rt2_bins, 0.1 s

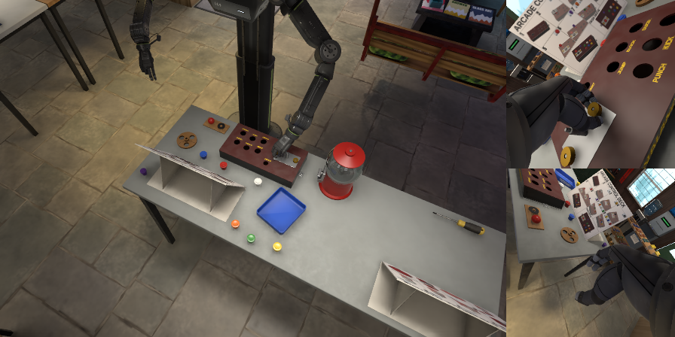R 397 -298 1013, 0 0 -100, 76 65 0, 50, tips 13 8 104, 20 71 106, 5 71 105, -8 34 56, -18 33 50. L 440 420 875, 1 0 -100, -91 42 -1, 22, tips 13 -20 104, 20 -56 105, 5 -53 105, -8 -33 55, -18 -33 50. Base. Camera 1252 720 2090, -47 -25 -84, -48 88 0

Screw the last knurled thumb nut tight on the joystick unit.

0 128 128 128 128 128 128 96 128 128 128 128 128 128 128 128 128 128 128 128 128 128 128 128 128 128 127 128 116 245 129 117 125 127 133 126 128 133 126 128 127 126 129 128 127 128 128 128
